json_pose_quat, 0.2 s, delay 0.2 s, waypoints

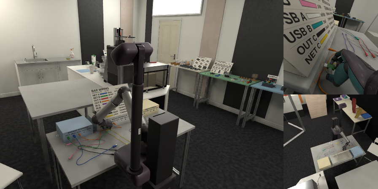R 648 -47 38, 43 -13 -89, -7 -99 11, 4, tips 17 32 108, 19 58 111, 6 45 62, -10 44 55, -22 42 50. Base. Camera -661 619 901, 73 -59 -34, -62 -79 4
{"arm": {"position": [0.648, -0.047, 0.038], "rotation": [0.060, 0.973, -0.023, 0.221], "gripper": 0.004, "thumb": [0.017, 0.032, 0.108], "index": [0.019, 0.058, 0.111], "middle": [0.006, 0.045, 0.062], "ring": [-0.010, 0.044, 0.055], "little": [-0.022, 0.042, 0.050]}, "base": [0.000, 0.000, 0.000]}

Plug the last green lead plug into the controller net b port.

{"arm": {"position": [0.655, -0.047, 0.038], "gripper": 0.000, "thumb": [0.019, 0.043, 0.100], "index": [0.022, 0.041, 0.100], "ring": [-0.010, 0.043, 0.055], "little": [-0.021, 0.042, 0.051]}}
